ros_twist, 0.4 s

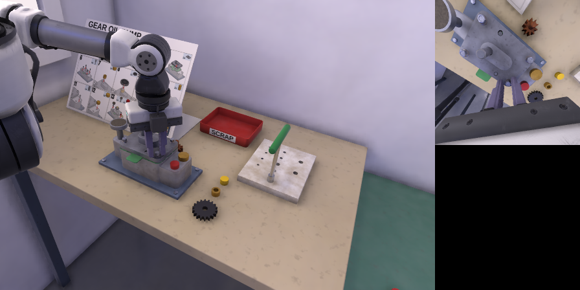R 560 21 100, 0 0 -100, 78 -63 0, 17. Base. Camera 124 -335 517, 74 34 -58, 46 -88 7

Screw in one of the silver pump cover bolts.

twist: {linear: {x: 0.000, y: 0.000, z: -0.002}, angular: {x: 0.00, y: 0.00, z: 1.41}}
gripper: {position: 0.017}
cmd_vel: {linear: {x: 0.000, y: 0.000}, angular: {z: 0.000}}
